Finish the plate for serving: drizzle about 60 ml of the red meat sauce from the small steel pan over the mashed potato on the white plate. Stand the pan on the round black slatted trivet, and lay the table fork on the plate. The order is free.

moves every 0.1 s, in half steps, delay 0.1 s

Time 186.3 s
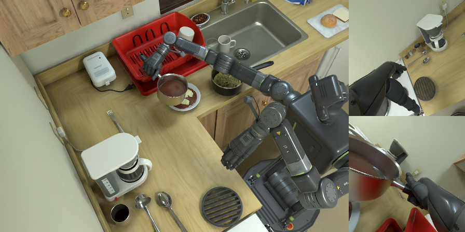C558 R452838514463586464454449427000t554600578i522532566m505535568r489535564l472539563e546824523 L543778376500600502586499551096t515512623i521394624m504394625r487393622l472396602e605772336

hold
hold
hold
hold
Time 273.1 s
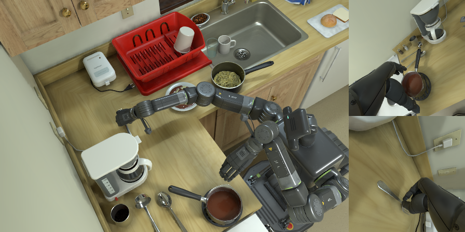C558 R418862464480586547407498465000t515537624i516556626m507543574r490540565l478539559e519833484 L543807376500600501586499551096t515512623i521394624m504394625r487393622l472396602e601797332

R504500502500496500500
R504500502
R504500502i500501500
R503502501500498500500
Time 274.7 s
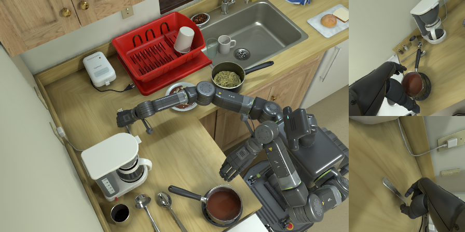C558 R418867465479586547408498461012t515528624i515566625m507543574r490540566l478539559e520836487 L543807376500600501586499551096t515512623i521394624m504394625r487393622l472396602e601797332

R503498501
hold
hold
R503498498
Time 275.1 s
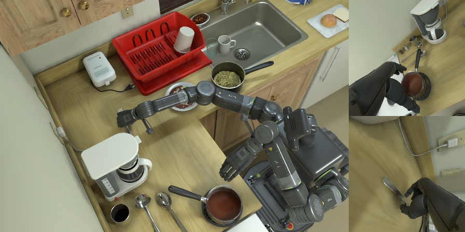C558 R418867465479586547408498462012t515528624i515566625m507543574r490540566l478539559e520836487 L543807376500600501586499551096t515512623i521394624m504394625r487393622l472396602e601797332

hold
R503498501
R503498501
hold
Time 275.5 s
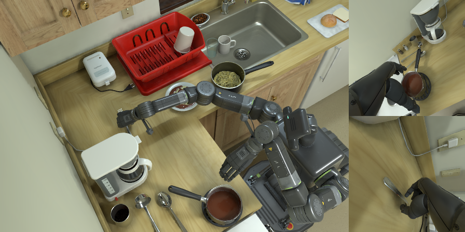C558 R418868465479586547408498462012t515528624i515566625m507543574r490540566l478539559e519836487 L543807376500600501586499551096t515512623i521394624m504394625r487393622l472396602e601797332

hold
hold
hold
Rt500504500i500496500
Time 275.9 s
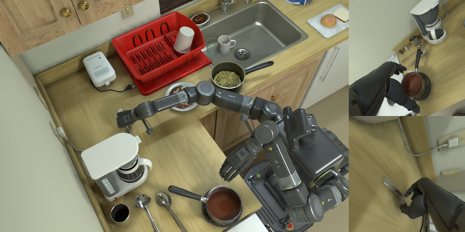C558 R418868465479586547408498462012t515528624i515566625m507543574r490540566l478539559e519836487 L543807376500600501586499551096t515512623i521394624m504394625r487393622l472396602e601797332

Rt500505500i500495500
R503496498
Rt500504500i501495500
Rt500504500i501495500
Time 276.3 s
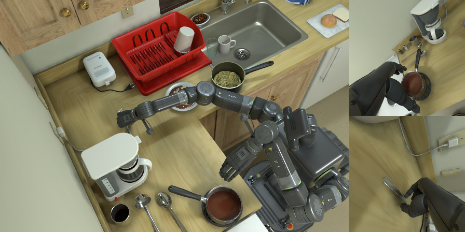C558 R418868465479586547408498462006t515532624i515562625m507543574r490540566l478539559e519836487 L543807376500600501586499551096t515512623i521394624m504394625r487393622l472396602e601797332

Ri501495500
Rt499504500i500495500
Rt499504500i500495500
Rt500501500i500498500
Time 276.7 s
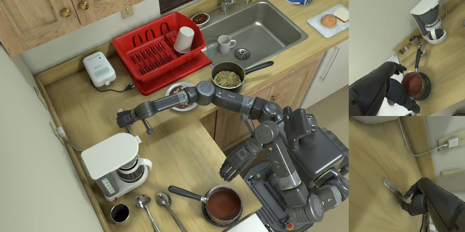C558 R418868465479586547408498462000t515536624i516557626m507543574r490540566l479539559e519836487 L543807376500600501586499551096t515512623i521394624m504394625r487393622l472396602e601797332

Rt501504499i501495498r500500499
Rt501506498i501493497m500500497r500500497l501500497
R502498499t501508497i501492497
Ri501493498m500500497r500500497
